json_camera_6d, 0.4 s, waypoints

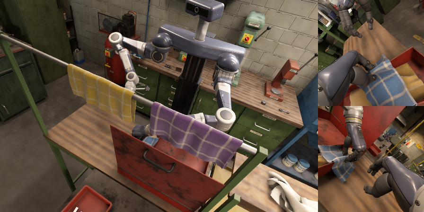R -190 64 1022, -18 90 39, -6 39 -92, 36, tips 15 21 124, 24 72 126, 6 72 126, -10 40 66, -21 39 59. L -115 189 994, -18 72 67, 88 43 -22, 5, tips 15 -35 125, 25 -54 127, 7 -54 127, -10 -40 63, -21 -39 56. Base. Camera 873, 15 -73 -66
{"right": {"position": [-0.190, 0.064, 1.022], "rotation": [0.982, 0.186, 0.011, -0.063, 0.389, -0.919], "gripper": 0.036, "thumb": [0.015, 0.021, 0.124], "index": [0.024, 0.072, 0.126], "middle": [0.006, 0.072, 0.126], "ring": [-0.010, 0.040, 0.066], "little": [-0.021, 0.039, 0.059]}, "left": {"position": [-0.115, 0.189, 0.994], "rotation": [0.445, -0.546, 0.710, 0.877, 0.427, -0.221], "gripper": 0.005, "thumb": [0.015, -0.035, 0.125], "index": [0.025, -0.054, 0.127], "middle": [0.007, -0.054, 0.127], "ring": [-0.010, -0.040, 0.063], "little": [-0.021, -0.039, 0.056]}, "base": [0.000, 0.000, 0.000]}

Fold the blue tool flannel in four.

{"right": {"position": [-0.190, 0.064, 1.022], "rotation": [0.982, 0.186, 0.011, -0.063, 0.390, -0.919], "gripper": 0.036, "thumb": [0.015, 0.022, 0.124], "index": [0.024, 0.072, 0.126], "middle": [0.006, 0.072, 0.126], "ring": [-0.010, 0.040, 0.066], "little": [-0.021, 0.039, 0.059]}, "left": {"position": [-0.112, 0.185, 0.989], "rotation": [0.446, -0.546, 0.710, 0.877, 0.424, -0.225], "gripper": 0.000, "thumb": [0.016, -0.051, 0.120], "index": [0.022, -0.044, 0.123], "middle": [0.006, -0.045, 0.123], "ring": [-0.010, -0.040, 0.059], "little": [-0.021, -0.040, 0.053]}, "base": [0.000, 0.000, 0.000]}
